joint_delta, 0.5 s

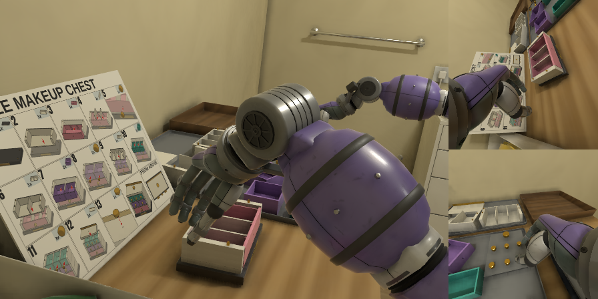R joints 64 70 -26 72 87 -45 27, 598 -497 71, 27 48 -84, 87 -50 0, 16, tips 15 24 124, 15 69 125, 6 43 74, -10 40 66. L joints 86 29 -23 82 56 -80 -52, 674 206 128, 39 18 -90, -42 91 0, 36, tips 15 -21 124, 21 -73 125, 4 -72 125, -13 -72 121. Torso joints 333. Base. Camera 500 728 426, 24 -92 -32, -95 -28 9

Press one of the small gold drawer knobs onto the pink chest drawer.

R495492500490501508488499t500500500i500500500m500500500r500500501 L500500500500500500500501t500501500i500500500m500500500r500500500 B500500500
